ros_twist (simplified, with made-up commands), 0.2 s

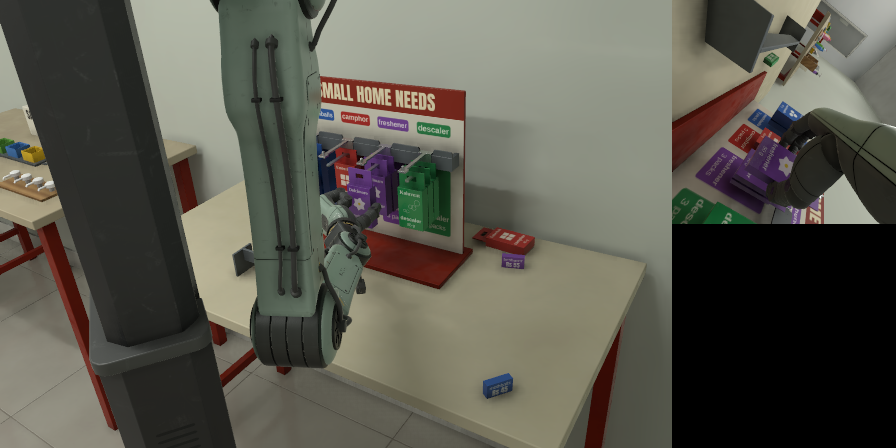R 321 451 931, 82 57 -5, -57 82 0, 52, tips 19 19 149, 31 91 150, 8 91 150, -13 52 67. Base. Camera -78 -659 1522, 26 84 -47, 94 -34 -9

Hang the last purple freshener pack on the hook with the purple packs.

twist: {linear: {x: 0.014, y: 0.013, z: -0.006}, angular: {x: 0.00, y: 0.00, z: 0.00}}
gripper: {position: 0.038}
thumb: {thumb_x: 0.000, thumb_y: 0.000, thumb_z: 0.000}
index: {index_x: 0.000, index_y: 0.000, index_z: 0.000}
middle: {middle_x: 0.000, middle_y: 0.000, middle_z: 0.000}
ring: {ring_x: 0.000, ring_y: 0.000, ring_z: 0.000}
cmd_vel: {linear: {x: 0.000, y: 0.000}, angular: {z: 0.00}}
